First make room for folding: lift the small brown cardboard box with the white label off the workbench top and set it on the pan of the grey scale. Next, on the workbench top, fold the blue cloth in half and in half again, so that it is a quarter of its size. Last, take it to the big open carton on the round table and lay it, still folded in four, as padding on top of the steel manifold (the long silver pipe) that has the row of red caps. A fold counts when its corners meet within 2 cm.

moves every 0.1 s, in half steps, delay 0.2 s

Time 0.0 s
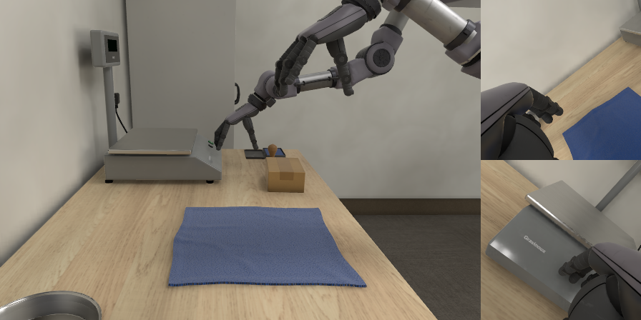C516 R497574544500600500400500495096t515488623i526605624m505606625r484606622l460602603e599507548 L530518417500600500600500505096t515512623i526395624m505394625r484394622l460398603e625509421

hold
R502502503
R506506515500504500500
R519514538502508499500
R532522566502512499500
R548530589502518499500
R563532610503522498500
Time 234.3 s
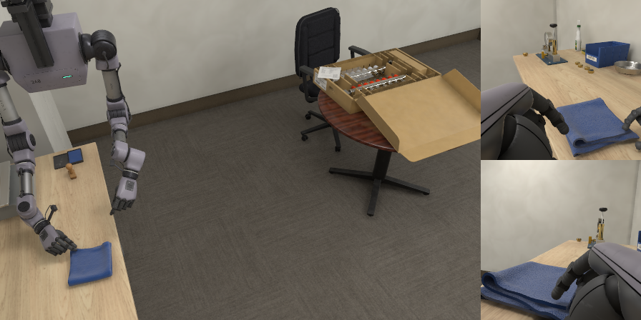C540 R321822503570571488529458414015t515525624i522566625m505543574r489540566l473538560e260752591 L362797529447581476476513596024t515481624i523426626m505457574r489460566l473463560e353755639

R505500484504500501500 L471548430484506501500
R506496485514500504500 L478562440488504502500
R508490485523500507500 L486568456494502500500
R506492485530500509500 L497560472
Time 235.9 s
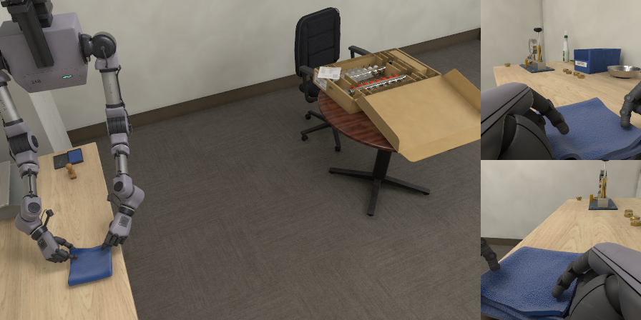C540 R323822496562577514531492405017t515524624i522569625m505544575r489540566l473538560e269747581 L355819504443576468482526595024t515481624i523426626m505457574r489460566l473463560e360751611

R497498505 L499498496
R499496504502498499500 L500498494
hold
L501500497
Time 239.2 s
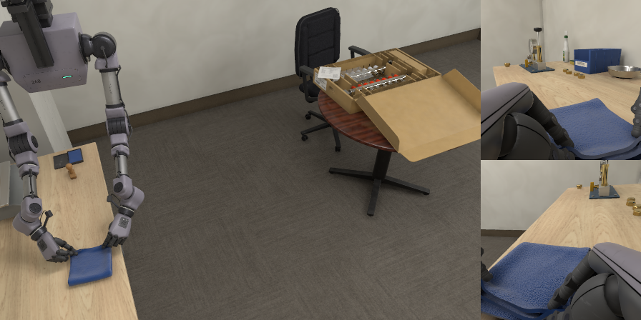C540 R323822497560577521531502405000t514535625i521552626m505544572r489540564l473538558e270746578 L355819503443576468482526595000t515462625i521449626m505457570r489460562l473463556e360750609

R500500500512498504500i501512499 Lm500500497l500500498
R499502498514500504500i501504500m500500501 Lm500500497r500499497l500499498
R499504498514500504500t500499500 Lm500500497l500499498
R499504498514500504500t500502500i500501500 Lr500499498l500499498
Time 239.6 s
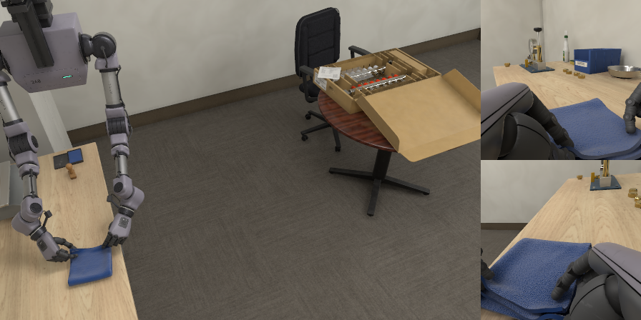C540 R323822497559577527531509405013t515527624i522566625m505544574r489540566l473538559e271745577 L355819503443576468482526595000t515462625i521448626m505457567r489460559l473463554e360750609

R499504498509500503500t500507499i500497499m500500499r500500499l500500499 Lm500499498r500499499
R500504500507500502500t501511498i500493498m500500497r500500497l500500498 Lr500499499l500499499
Rt501511498i499491498l500500497 Lm500499499r500498499
Rm500500497r500500497 Lm500499499l500499499
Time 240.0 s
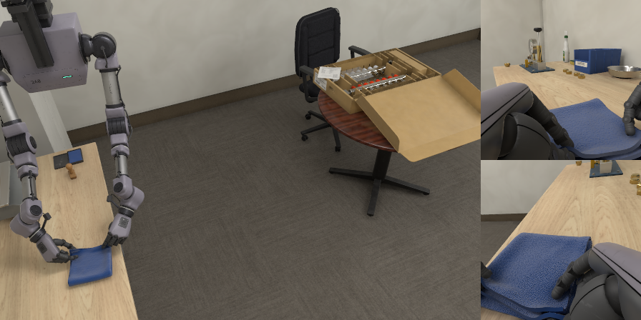C540 R323822497557575533531518406009t515531623i522565625m505544574r489540565l473538559e272743573 L355819503443576468482526595000t515462625i521448626m505456564r488458556l473461552e360750609

Rm500500497r500500497l500500498 Ll500499499
Rt499500500i500501500m500500497l500500498
Rm500500497r500500497l500500498
Rt500504499i500496499m500500497r500501497l500500498
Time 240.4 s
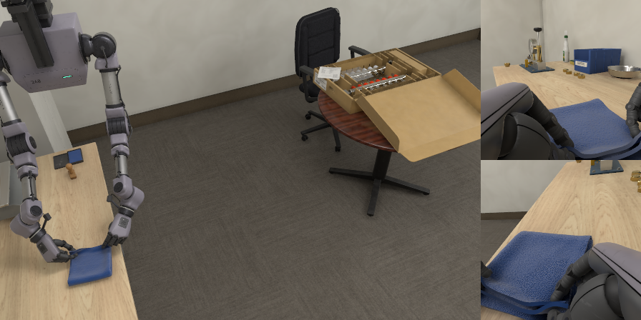C540 R323823497557575534531519407000t516538622i522559623m505544570r489540561l473538556e272743572 L355819503443576468482526595000t515462625i521448626m505455563r488457556l472460551e360750609

Rm500500497l500501498
Rt501505499m500500497r500501498l500501498
Ri499496499m500500497r500501498
Rt500505499m500501498l500501498
Ri500495499m500501498r500501499
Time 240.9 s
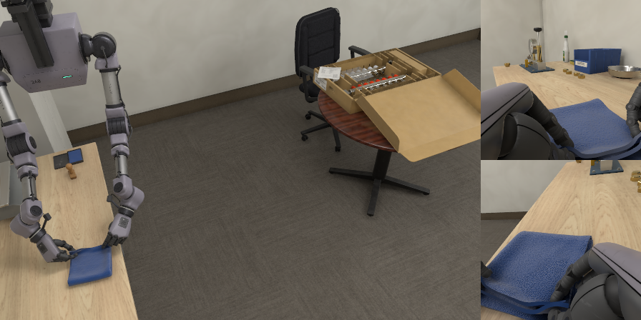C540 R323823497557575534531519407000t516539622i521558623m505544566r488541558l473538553e272743572 L355819503443576468482526595000t515462625i521448626m505455562r488457556l472460551e360750609

R499498498498500501500r500501499l500501499 L499496498502500499500
R501486496486500496500t500506498i499494498 L500480494509500503500
R503474495475500494500l500501500 L504462486516500505500
R503466495468500492500 L506452481514500504500
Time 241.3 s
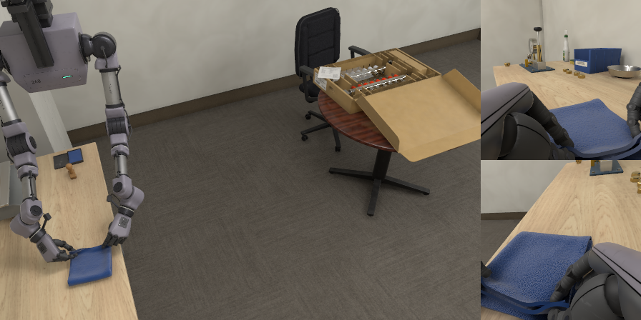C540 R323822497557575533531517406000t516540623i521558624m505545563r488543556l472539551e272743573 L355819503443576469482525595000t515462625i521448626m505455562r488457556l472460551e360750609

R505460490465500490500 L507450477
R504454482465500490500 L506454473495500497500
R506450475467500490500 L507454470488500496500
R508448468472500490500 L508458468484500495500
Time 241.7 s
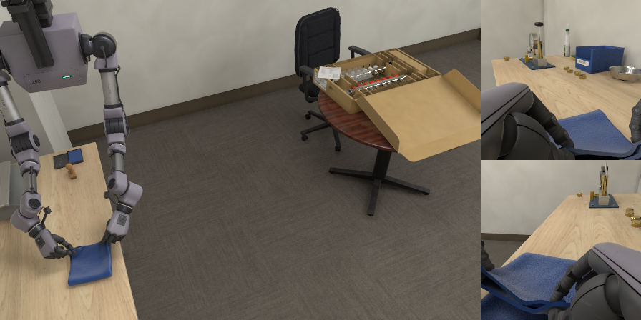C540 R324815495561578515531494405000t516540622i521558624m505545563r488543556l472540551e270747582 L356809499442577475482518597000t515462625i521448626m505455562r488457556l472460551e358750608

R510446461473500490500 L508460466482500496500
R512448454476500491500 L509466463482500496500
R515452449479500494500 L510468461484500495500
R516460446484500495500 L512470458486500496500
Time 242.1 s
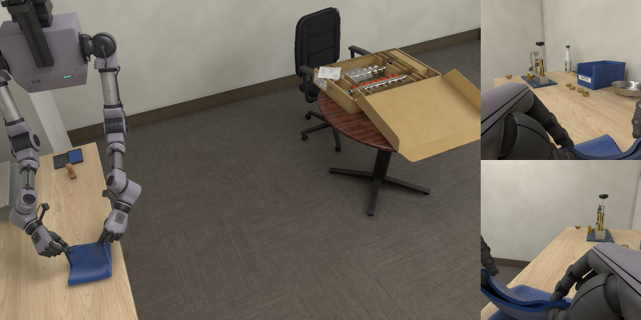C540 R326804487566575500530473409000t516540622i521558624m505545563r488543555l472540551e269748584 L357801492444576466483529594000t515462625i521448626m505455562r488457556l472460551e358749606

R516464446484500495500 L512474460489500497500
R508478466 L509484476491500499500
L504494492
hold
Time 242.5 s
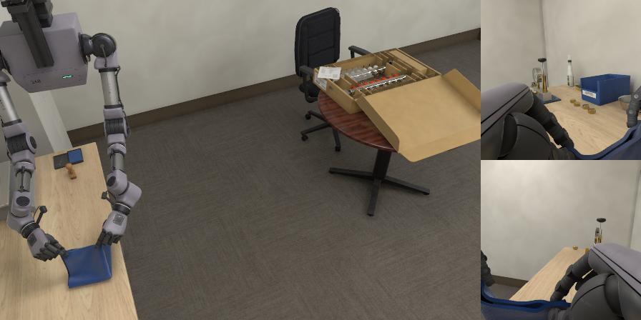C540 R329796476568572491529461413000t516541622i521558624m505545563r488543555l472540551e270745576 L360795484446574459483538591000t515462625i521448626m505455562r488457556l472460551e361746601

hold
hold
B507500500
B521501500
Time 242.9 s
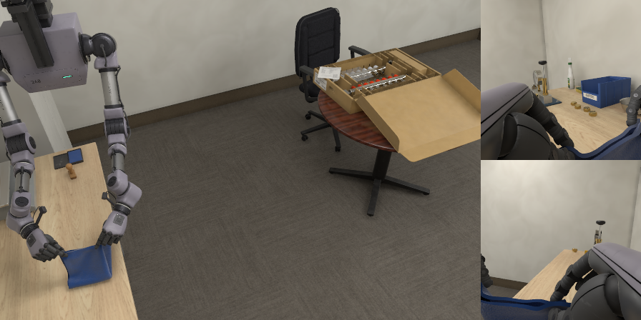C540 R329795475568572490529461413000t516541622i521558624m505545563r488543555l472540551e270744575 L360795484446573458483539590000t515462625i521448626m505455562r488457556l472460551e362746600

B538501500
B550502500
B553502500
R502500499 B548502500
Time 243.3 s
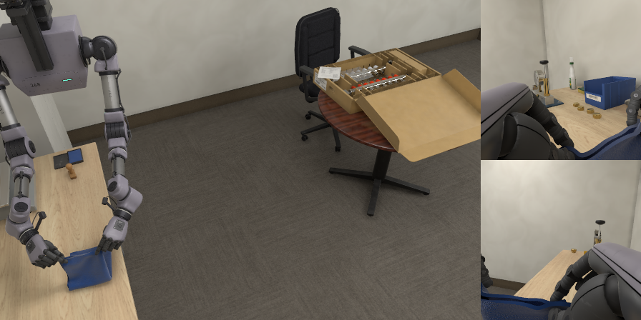C540 R332796466569572490529461413000t516541622i521558624m505545563r488543555l472540551e272745568 L363795474446573458483539590000t515462625i521448626m505455562r488457556l472460550e364746593

B534501500
B517500500
hold
hold
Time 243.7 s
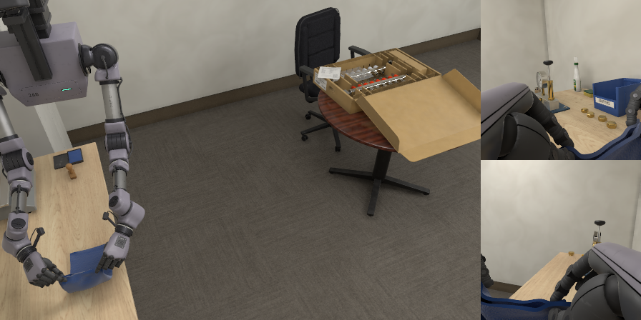C540 R337795448569572490529461413000t516541622i521558624m505545563r488543555l472540551e277744549 L368794456446573458483540590000t515462625i521448626m505455562r488457556l472460551e369746574

hold
hold
hold
hold
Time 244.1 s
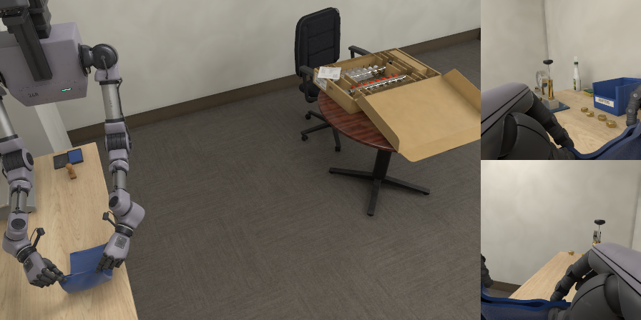C540 R336796449568572490529461413000t516541622i521558624m505545563r488543555l472540551e277744548 L367795457446573458483539590000t515462625i521448626m505455562r488457556l472460550e369746574

R503508491503500501500 L502508493503500501500
R505516484504500501500 L503516484504500501500
R505518477506500500500 L506518479506500500500
R504520480507500502500 L506518479507500502500
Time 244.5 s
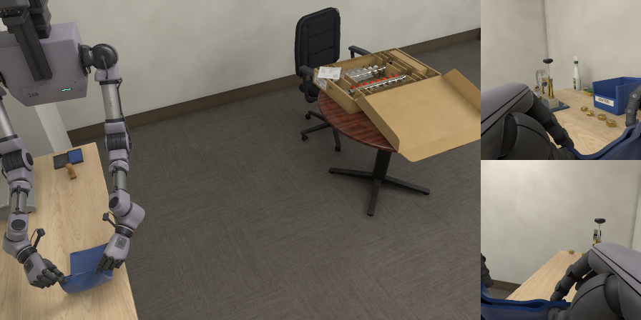C540 R337797448568573491529462412000t516541622i521558624m505545563r488543555l472540551e277744547 L367796457446573459483538591000t515462625i521448626m505455562r488457556l472460550e369746573

R504520480505500503500 L506520481507500502500
R506518481505500503500 L507516483506500500500
R502510487 L503510489504500501500
R501504496
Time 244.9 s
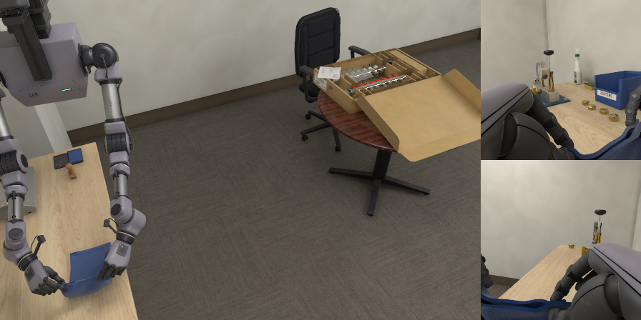C540 R338801444568573494529466411000t516541622i521558624m505545563r488543555l472540551e278738538 L369800452445575462483534592000t515462625i521448626m505455562r488457556l472460550e372741565

hold
hold
hold
hold
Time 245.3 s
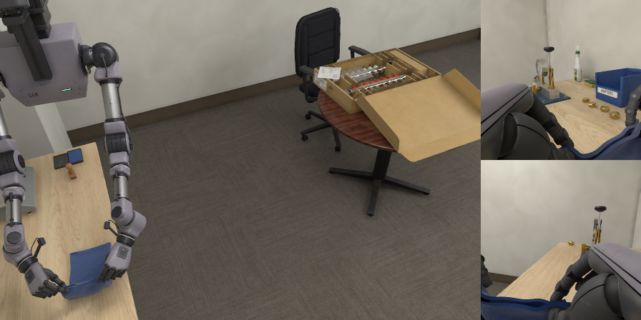C540 R338802443567574495530467410000t516541622i521558624m505545563r488543555l472540551e278735534 L369801452445575463483533593000t515462625i521448626m505455562r488457556l472460550e373739562

hold
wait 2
R494486521495500497500 L494490521495500497500
R488474542491500497500 L490480539491500497500
R483476563491500497500 L483480558491500497500
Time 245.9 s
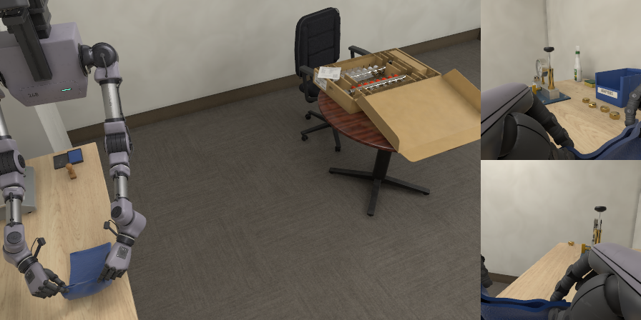C540 R338801443567574495530467410000t516541622i521558624m505545563r488543555l472540551e278735534 L369801452445575463483533593000t515462625i521448626m505455562r488457556l472460551e373739562

R483474556490500495500 L484478554489500497500
R482476554488500496500 L486478553489500497500
R482484561488500496500 L485484557489500499500
R485490562491500497500 L483490558491500499500
